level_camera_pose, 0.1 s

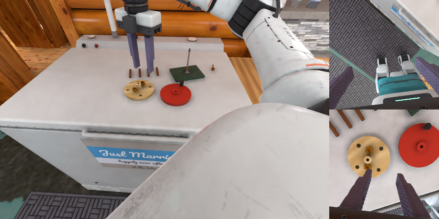R -75 258 452, 0 100 0, 85 0 -53, 50. L -256 -14 84, 0 100 0, 71 0 71, 128. Base. Head -45 47. Camera 398, 0 73 68, 100 0 0
R481564363500600500585500447050 L436497271500600500571500571128 B500500500 E500500

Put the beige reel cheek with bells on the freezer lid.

done
